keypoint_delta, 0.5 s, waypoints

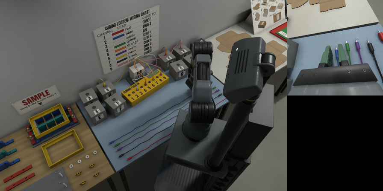R 409 1195 1049, 73 50 47, 55 0 -84, 19. Base. Camera 1242, -3 78 62, 100 4 0

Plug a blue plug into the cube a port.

R500523499500500500500500501 B500500500
